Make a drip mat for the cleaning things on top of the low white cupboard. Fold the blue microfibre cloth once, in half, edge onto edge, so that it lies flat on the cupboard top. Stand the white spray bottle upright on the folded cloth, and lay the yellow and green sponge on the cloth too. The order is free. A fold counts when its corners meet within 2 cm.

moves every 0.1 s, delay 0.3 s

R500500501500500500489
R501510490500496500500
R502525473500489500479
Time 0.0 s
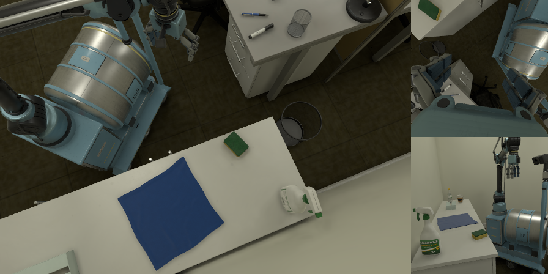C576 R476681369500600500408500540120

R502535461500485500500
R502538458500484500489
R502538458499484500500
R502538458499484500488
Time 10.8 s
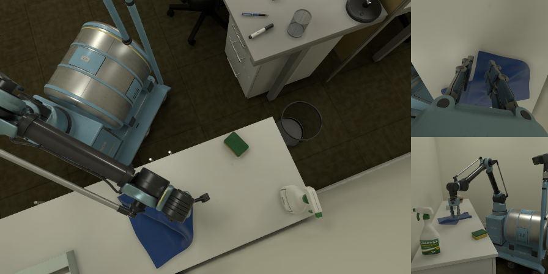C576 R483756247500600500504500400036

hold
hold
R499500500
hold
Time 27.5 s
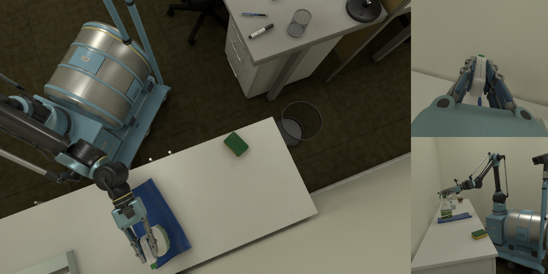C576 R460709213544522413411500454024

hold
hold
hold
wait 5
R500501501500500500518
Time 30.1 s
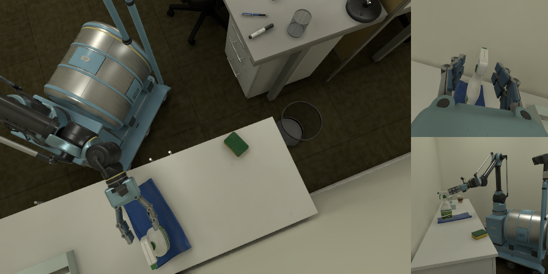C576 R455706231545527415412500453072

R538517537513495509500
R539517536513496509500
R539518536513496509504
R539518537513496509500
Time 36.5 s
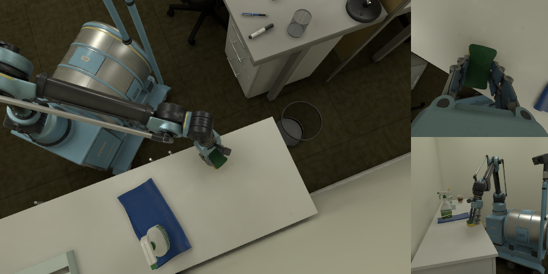C576 R508754294519596481427501431051

R456498473
R455499472
R456499472
R456498472
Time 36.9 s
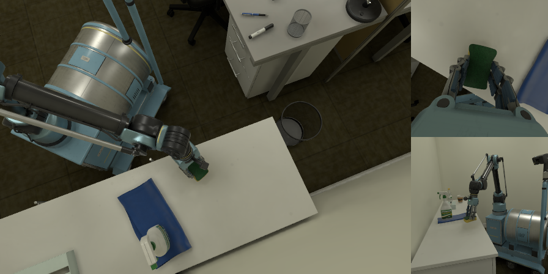C576 R489753282519596481428501431051

R456498473
R456498473
R456498472
R456499472
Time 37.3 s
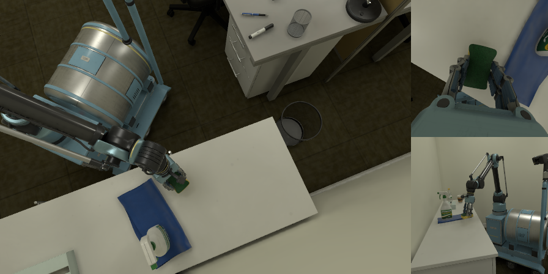C576 R470753270519597482428501431051

R457503472
R460508473
R470517477
R481525482
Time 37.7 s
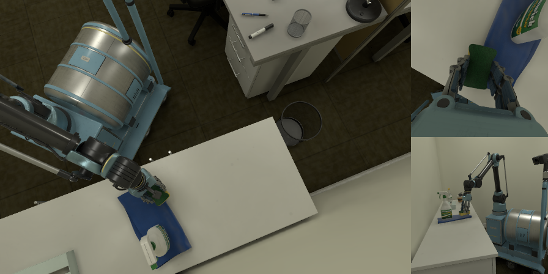C576 R451752257519597482428501431051

R492525489
R497518496
R499509499
R500503500
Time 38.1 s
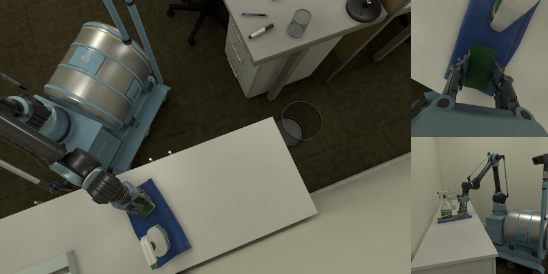C576 R438759247519596482428501431051

hold
hold
R501501501500500500519
hold
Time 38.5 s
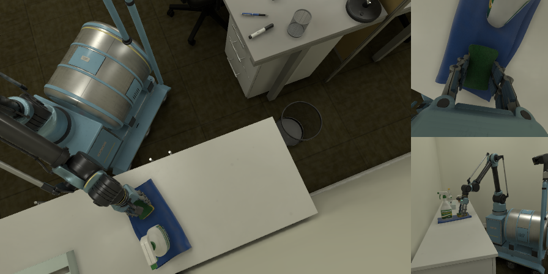C576 R437764246518596481428500431051

hold
hold
R501499501500500500514
R501498501
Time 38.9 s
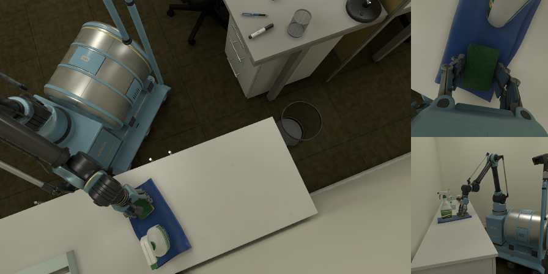C576 R437765246518596481428501431070

R500496501
R498488503
R496478506500500500504
R492467511
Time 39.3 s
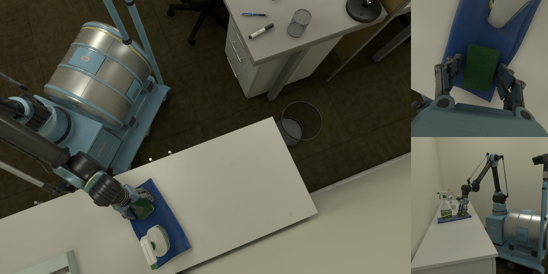C576 R437764246519596481428501431085

R489461515500500500510
R486458520
R484459524500500500512
R482461528
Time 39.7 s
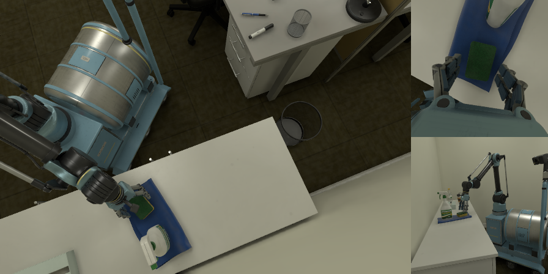C576 R434754249518597482428501431091

R482464527
R488477518
hold
hold
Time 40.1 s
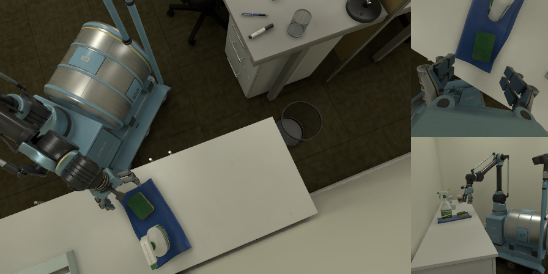C576 R427737259518597482428501431110

hold
hold
hold
R501499501
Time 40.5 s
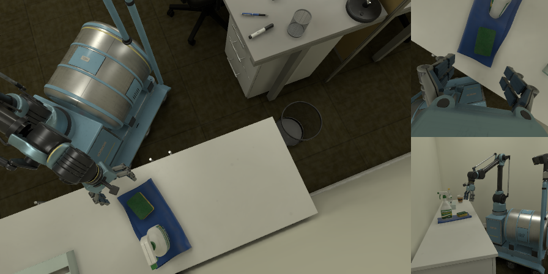C576 R425733261518597482428501431110

hold
R501499502
hold
hold
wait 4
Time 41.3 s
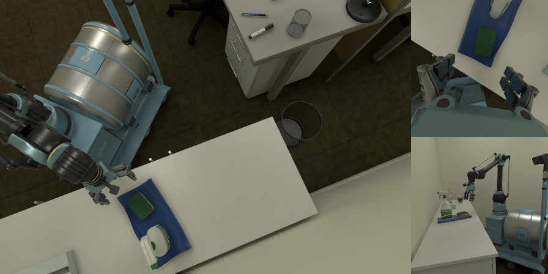C576 R425733262518597482428501431110

hold
hold
hold
hold
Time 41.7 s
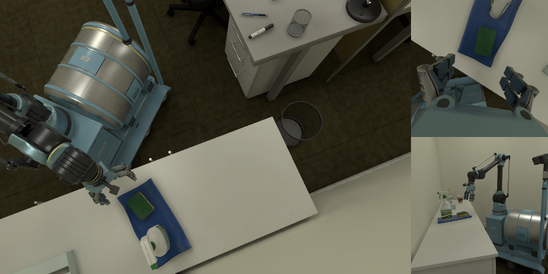C576 R425733262518597482428501431110

hold
hold
hold
hold
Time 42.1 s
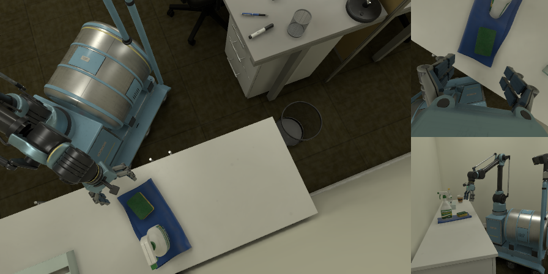C576 R425733262518597482428501431110

done
